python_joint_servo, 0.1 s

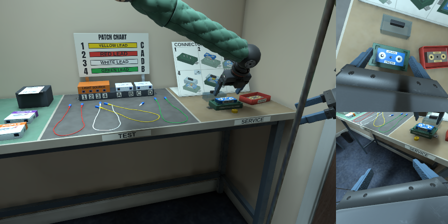R joints -23 6 2 126 55 -66 117, 498 -138 97, 49 71 -51, 84 -53 8, 110. L joints 71 19 -109 89 33 -68 -77, 825 -21 71, 57 10 -82, 18 -98 0, 100. Torso joints 943. Base. Camera -96 322 341, 93 -8 -36, -8 -100 1
right.servo_j([-0.403, 0.104, 0.028, 2.192, 0.956, -1.156, 2.035])
right.gripper.move(0.110)
left.servo_j([1.246, 0.334, -1.906, 1.547, 0.567, -1.194, -1.340])
left.gripper.move(0.100)
torso.move(0.943)
base.move(0.000, 0.000, 0.000)

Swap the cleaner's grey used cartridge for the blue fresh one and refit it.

left.servo_j([1.256, 0.345, -1.862, 1.567, 0.696, -1.224, -1.363])
